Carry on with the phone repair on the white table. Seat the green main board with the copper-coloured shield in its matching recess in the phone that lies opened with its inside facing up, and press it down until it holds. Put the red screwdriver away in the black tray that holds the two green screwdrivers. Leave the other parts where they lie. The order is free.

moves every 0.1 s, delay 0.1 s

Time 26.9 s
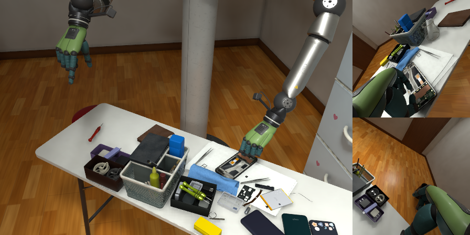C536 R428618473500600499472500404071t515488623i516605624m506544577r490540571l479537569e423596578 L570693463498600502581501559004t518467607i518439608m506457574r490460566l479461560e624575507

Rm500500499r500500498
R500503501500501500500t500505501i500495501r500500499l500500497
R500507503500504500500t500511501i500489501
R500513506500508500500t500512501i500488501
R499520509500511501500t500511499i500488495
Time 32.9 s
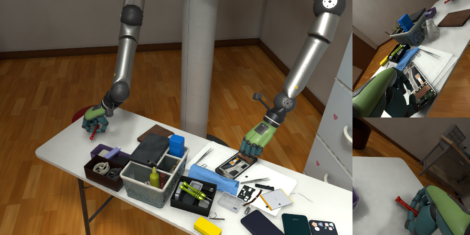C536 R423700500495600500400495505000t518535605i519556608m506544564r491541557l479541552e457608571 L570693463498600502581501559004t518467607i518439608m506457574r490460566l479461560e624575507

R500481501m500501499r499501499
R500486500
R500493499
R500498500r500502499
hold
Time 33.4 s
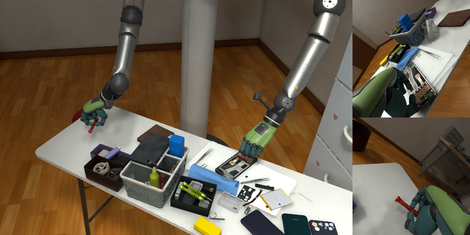C536 R423693500495600500400495504000t518535606i519555608m506545563r490543556l478542551e456610577 L570693463498600502581501559004t518467607i518439608m506457574r490460566l479461560e624575507

hold
Re495499500
Re489498499
Re485496499
R500499499e483495498
Re483494497
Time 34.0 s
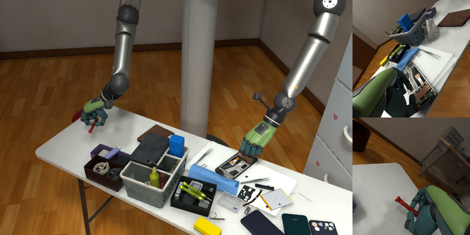C536 R423693500495600500400495505000t518535606i519555608m506545563r490543556l478542551e452609577 L570693463498600502581501559004t518467607i518439608m506457574r490460566l479461560e624575507

Re483493496
R501500500500499500500e484493496
R504500500500498500500e488495499
R510500501500496499500e493499503
R518500502500492499500e497502509
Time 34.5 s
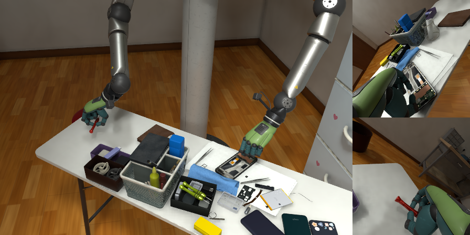C536 R424693500494600500400494502000t518535606i519555608m506545563r490543556l478542551e444606575 L570693463498600502581501559004t518467607i518439608m506457574r490460566l479461560e624575507

R526500503500488500500e499505513
R533499504501485500500
R538499505500483500500
R540500505500482500500
R542500505500482500500
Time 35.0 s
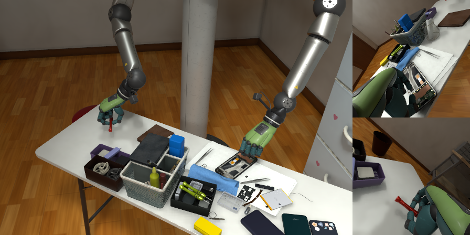C536 R441692502495600499403495476000t518535606i519555608m506545563r490543556l478542551e444609582 L570693463498600502581501559004t518467607i518439608m506457574r490460566l479461560e624575507

R542499504500482500500
R541499505500481500500e501502508
R540499504500481499500e500501505
R540500504500482499500e502502504
R539500503500482500500e504502502
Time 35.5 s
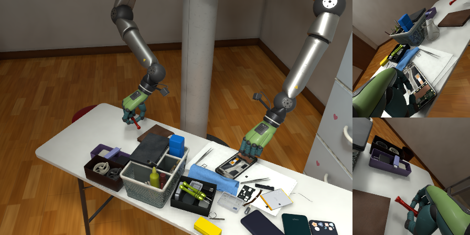C536 R464692505496600497417495444000t518535606i519555608m506545563r490543556l478542551e445611587 L570693463498600502581501559004t518467607i518439608m506457574r490460566l479461560e624575507

R537500500500482500500e504501499
R535500497500482499500
R537500495500482499500
R537500492500482500500
R536500489500481500500
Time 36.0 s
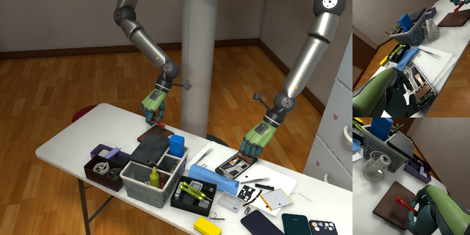C536 R485692504497600496441495419000t518535606i519555608m506545563r490543556l478542551e448611587 L570693463498600502581501559004t518467607i518439608m506457574r490460566l479461560e624575507

R534500487500481500500e507497484
R533501487500482499500e507496482
R533501486500482499500e509496482
R531501486500482500500
R527501486500482500500
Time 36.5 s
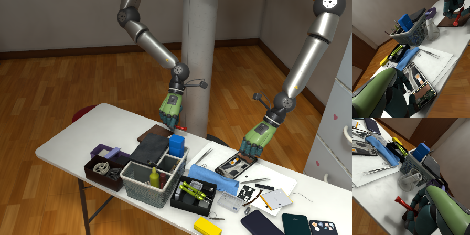C536 R503692497498600495473495404000t518535606i519555608m506545563r490543556l478542551e453610578 L570693463498600502581501559004t518467607i518439608m506457574r490460566l479461560e624575507

R524502489500482499500
R522507489500487499500
R523513489500493500500
R518518492500497500500
R511520495
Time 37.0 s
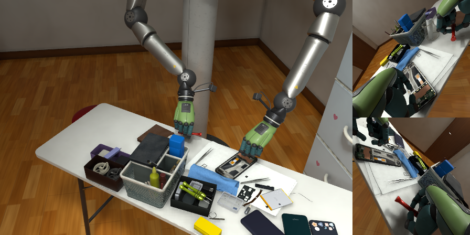C536 R517697490499600495497495400000t518535606i519555608m506545563r490543556l478542551e462608570 L570693463498600502581501559004t518467607i518439608m506457574r490460566l479461560e624575507

R506518498
R503512500
R500506501
R499502500
hold
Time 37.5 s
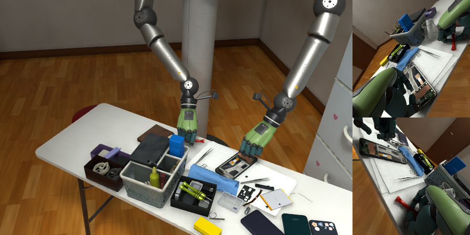C536 R519704489500600495497495400000t518535606i519555608m506545563r490543556l478542551e471608568 L570693463498600502581501559004t518467607i518439608m506457574r490460566l479461560e624575507

hold
Rt501504498i501496498
Rt500501500i500499500
Rt500499500i500501500
Rt500498500i500501500
R500500500t500498500i500502500
Rt500497500i500502500
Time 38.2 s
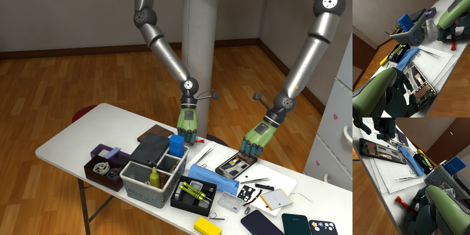C536 R519704489500600495497495400002t518533606i519557608m506545563r490543556l478542551e471608568 L570693463498600502581501559004t518467607i518439608m506457574r490460566l479461560e624575507

Rt500494500i499507499m500499503r500498502l500499502
Rm500499507r500499503l501498503
Rt500498500m500498507r500498507l500498505
Rm500500506r500500504l500499504
Rm500500505r500500502l500500503
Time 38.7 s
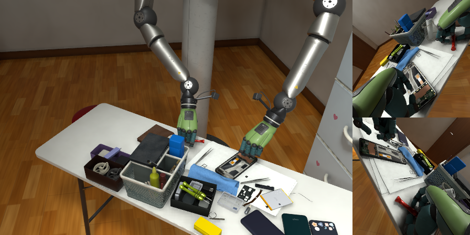C536 R519704489500600495497495400011t518527606i518564607m506543569r490542560l478540554e471607568 L570693463498600502581501559004t518467607i518439608m506457574r490460566l479461560e624575507

Rr500500502
R500496500l501500502
R500487501r500500502e487499499
R499479502t500501500r500500502
R497474503l500500501
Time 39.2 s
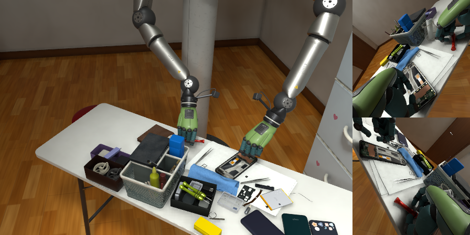C536 R519701489500600495497495400011t518528606i518565607m507543574r490541564l479539558e469607568 L570693463498600502581501559004t518467607i518439608m506457574r490460566l479461560e624575507

R492471505r500499501
R482471510r500499501
R471475515e457497514
R461481520e453495518
R455486523e452493522
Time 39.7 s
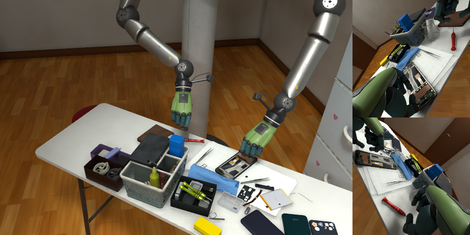C536 R511686494500600495497495400010t518529606i518565607m507543574r490540566l478539559e451607573 L570693463498600502581501559004t518467607i518439608m506457574r490460566l479461560e624575507

R452488524e453490525
R452489524e455487526
R453489524e457484526
R453488524e460481526
R453488524e461479528
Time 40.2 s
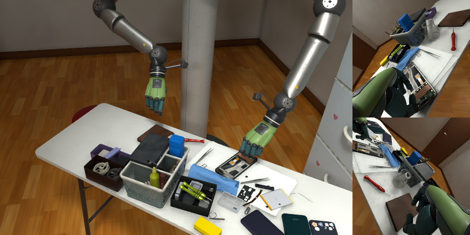C536 R486678507500600495497495400010t518529606i518565607m507543574r490540566l478539559e425601587 L570693463498600502581501559004t518467607i518439608m506457574r490460566l479461560e624575507

R455489523e466478527
R461490519e472479523
R468492515e478481518
R478495511
R487497507
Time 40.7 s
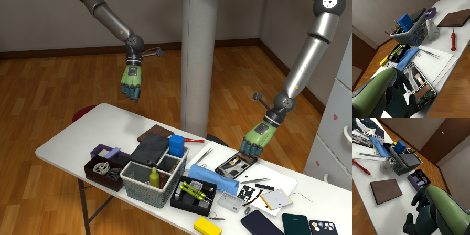C536 R463672519500600495497495400010t518529606i518565607m507543574r490540566l478539559e408590600 L570693463498600502581501559004t518467607i518439608m506457574r490460566l479461560e624575507

hold
hold
R500500500
hold
L497497501t500505501i500495500
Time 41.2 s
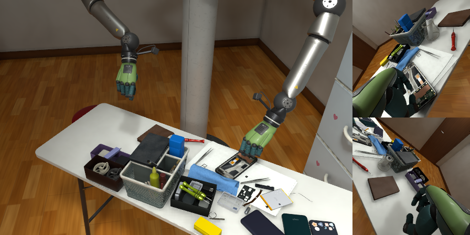C536 R460672520500600495497495400010t518529606i518565607m507543574r490540566l478539559e406588603 L570693463498600502581501559004t518467607i518439608m506457574r490460566l479461560e624575507

L492492505t499508501i499492500
L485490510500499500500
L478492515500496500500t499504500
L476495516499491500500t500501499
L478497515499486500500e508526534
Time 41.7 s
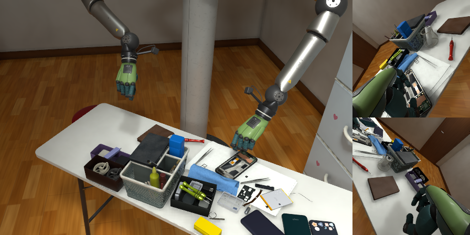C536 R460672520500600495497495400010t518529606i518565607m507543574r490540566l478539559e406588603 L562689467498600501578501562016t517475607i517431608m506457574r490460566l479461560e627575510

L480498514499483500500e503529536
L478499514499481500500e497531536
L476500516498481500500e491532535
L472500518498481500500e484532534
L470500519499482500500
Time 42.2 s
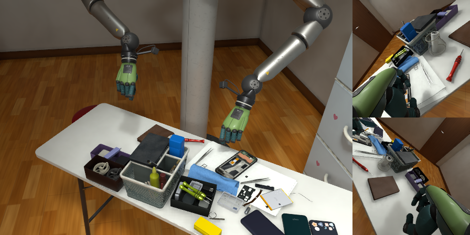C536 R460672520500600495497495400010t518529606i518565607m507543574r490540566l478539559e406588603 L549688476498600498554502584016t517475607i517431608m506457574r490460566l479461560e627591529

L472501519499482500500
L475501516498481500500
L478501515498481500500
L478502514499483500500
L477504515499488499500
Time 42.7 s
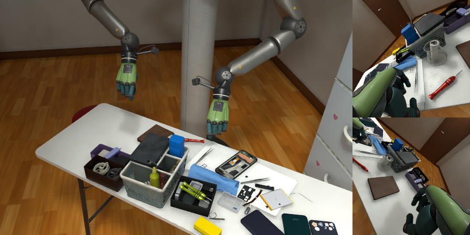C536 R460672520500600495497495400010t518529606i518565607m507543574r490540566l478539559e406588603 L535688485498600496521504598016t517475607i517431608m506457574r490460566l479461560e614606545

L476506515499492499500e474513512
L479509514500496500500
L485509509500499500500
L493506505
hold
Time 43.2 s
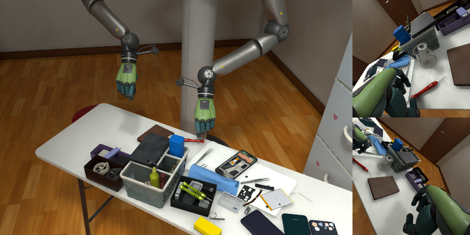C536 R460672520500600495497495400010t518529606i518565607m507543574r490540566l478539559e406588603 L525692491499600495510505599016t517475607i517431608m506457574r490460566l479461560e601612552

L500500500
hold
L498503499t500499500i500501500
L494509497500501500500t500496499i500504499m500500499r500500499l500500499
L490516496t500499500i500501500m500500501r500501500l500501500
L489520496500501500500t500497499i500503499m500500499r500500499l500500499
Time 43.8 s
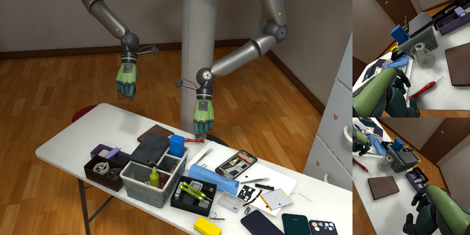C536 R460672520500600495497495400010t518529606i518565607m507543574r490540566l478539559e406588603 L524694491500600495511505599014t517474606i517432608m506457574r490460566l479461559e599613552

L491520497500501500500t500501500i500501500m500500501r500500501l500500501
L495516498500501500500t500500499i500502500r500499500
L498511499t500500501i500499500r500500501
L500505500
hold
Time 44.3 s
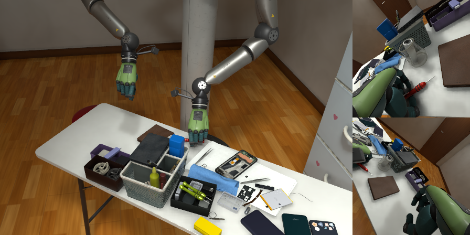C536 R460672520500600495497495400010t518529606i518565607m507543574r490540566l478539559e406588603 L520703489500600495513505599012t517472606i517434608m506457574r490460566l478461560e591615550

hold
Lt501496500i501504500
Lt501495500
Li500505500
Li500505500
Li500505500
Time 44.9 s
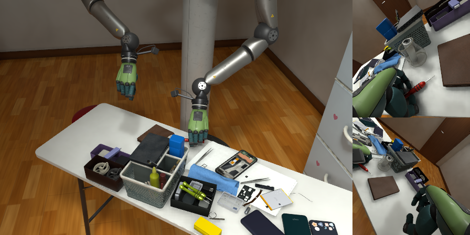C536 R460672520500600495497495400010t518529606i518565607m507543574r490540566l478539559e406588603 L520703489500600495513505599006t518468606i518437608m506457574r490460566l478461560e591615550

Lt500499500i501505500
Lt500498500i501505500
Lt500497500i501505500
Lt500500499i500501499r500500499
Lt500497499i500503498m500500498r500500498l501500498
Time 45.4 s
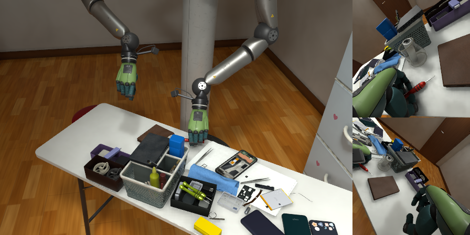C536 R460672520500600495497495400010t518529606i518565607m507543574r490540566l478539559e406588603 L520703489499600495513505599001t518466606i519444608m506457574r490460566l478461560e591615550

Lt501494497i501505496m500500497r500500497l501500497
L500500500i501505497m500500497r500500497
L500499500t501494497i501506497m500500497r500500497l501500497
L500494500t501494498m500500497r500500497
L500488500m500500497r500500497l501500498
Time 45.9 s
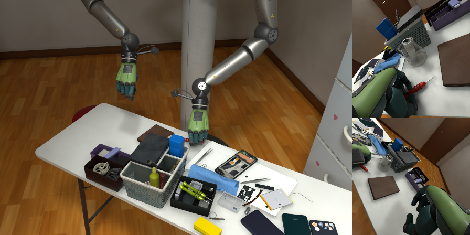C536 R460672520500600495497495400010t518529606i518565607m507543574r490540566l478539559e406588603 L520703489500600495513505599000t518465605i519444607m506457571r490460563l479461557e591615550

L500482499m500500497r500500497l500500498
L500479499e512497497
L500481500m500500497r500499497l500500498
L500485500
L500492500m500500497l500499498
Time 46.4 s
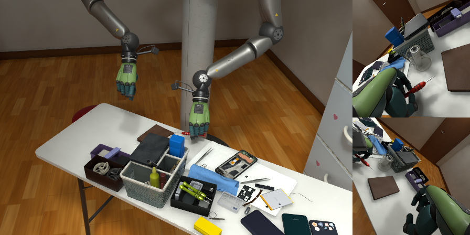C536 R460672520500600495497495400010t518529606i518565607m507543574r490540566l478539559e406588603 L520694489500600495513505599000t518465605i519444607m506457567r491460559l479461553e596614550

hold
L500500500m500499498r499499499l500499499
hold
L501499499
L506497494500501500500m500499500r500498499l500499499
L514495488500503500500
